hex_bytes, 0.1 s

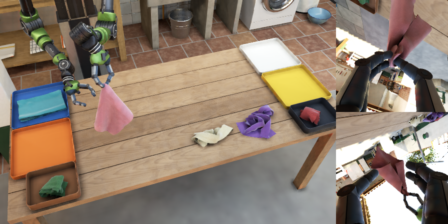R -427 1181 1160, 80 18 -57, 59 -35 73, 55, tips 0 -37 145, 12 36 147, -12 35 147. L -289 952 1028, 12 75 -65, 81 31 50, 2, tips 0 11 145, 12 -6 146, -12 -11 146. Base. Camera 1393, 0 74 67, 100 0 0

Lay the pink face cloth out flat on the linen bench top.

7F47EE8307A17AB8A38F68008008008008008008008008007F77FB7F780A7F27FEFFF800800800800800800800800800800800800
